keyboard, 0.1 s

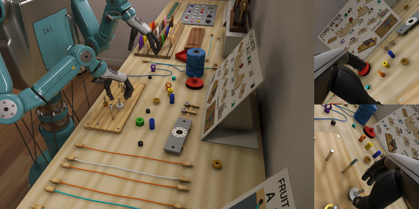R -156 574 843, 0 100 0, 96 0 28, 39, tips 15 20 124, 22 74 125, 4 74 125. L -64 462 1020, 0 100 0, -95 0 31, 96, tips 15 12 123, 21 -106 124, 4 -106 125. Base. Camera 643, -1 59 81, 100 1 0

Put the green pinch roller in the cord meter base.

R> d4 r9 s4 q1 z3 thumb 0 -2 0 index 0 1 0 middle 0 1 0
